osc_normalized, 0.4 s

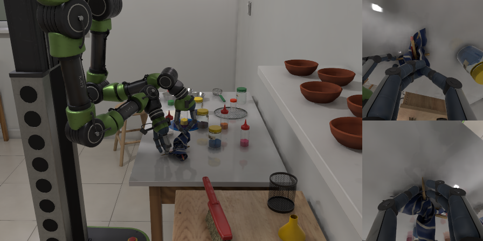R 330 66 29, 12 9 -99, -57 82 0, 13, tips 0 -16 146, 12 14 147, -12 14 147. L 413 133 89, 2 -21 -98, 97 26 -4, 0, tips 0 4 142, 12 -3 144, -12 -6 145. Base. Camera 507 -1347 728, -7 93 -37, 100 7 -1

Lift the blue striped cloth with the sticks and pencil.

[0.003, -0.003, -0.028, 0.000, 0.000, 0.000, 0.78, 0.000, 0.000, 0.000, 0.000, 0.000, 0.000, 0.000, 0.000, 0.000, 0.000, 0.000, 0.000, 0.000, 0.000, 0.000, 1.00, 0.000, 0.000, 0.000, 0.000, 0.000, 0.000, 0.000, 0.000, 0.000, 0.000, 0.000, 0.000]
